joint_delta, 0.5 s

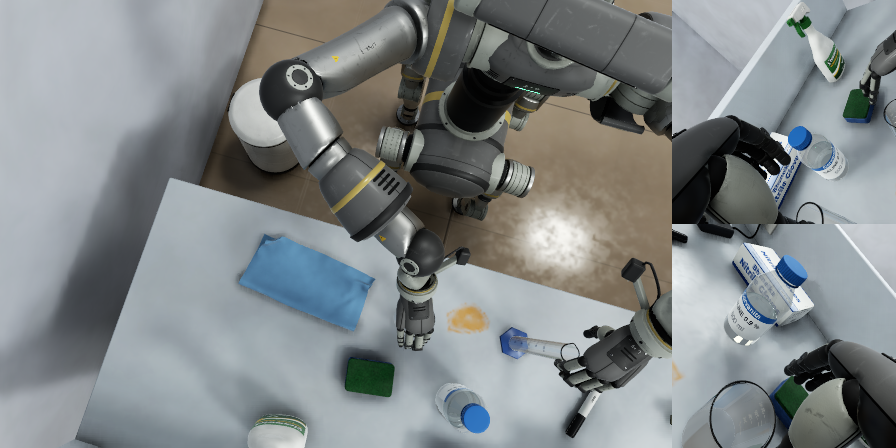R joints -41 142 67 105 80 -53 51, 674 -80 142, 0 -1 -100, 93 37 0, 81, tips 12 -11 103, 18 89 104, 3 90 105, -10 90 102, -23 86 87. L joints 129 45 -73 96 89 -82 26, 661 138 301, 1 -1 -100, -88 48 -2, 51, tips 13 -8 105, 18 -71 105, 3 -71 105, -10 -72 102, -23 -73 91. Torso joints 178. Camera 706 -226 1059, -17 -5 -99, -28 96 0

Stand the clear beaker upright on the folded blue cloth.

R493524499491492506516500t500500500i500500500m501499501r500500500l500502500 L502520483500503508486501t500500500i500500500m500499500r500500500
